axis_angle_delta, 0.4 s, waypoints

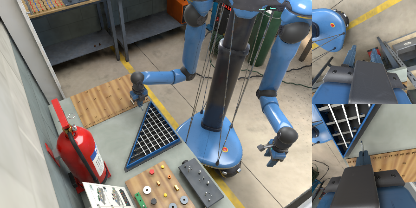R 288 -457 78, -3 -2 -100, 77 -64 -1, 3. L 419 301 77, 0 0 -100, 97 24 0, 46. Base. Camera 1119 -38 1154, -61 -23 -76, -34 94 -2

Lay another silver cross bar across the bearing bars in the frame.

right position: 14.3 5.1 -0.1; rotation: -0.92 0.38 0.03 1.5; gripper: 0.0
base: 0.0 0.0 0.0
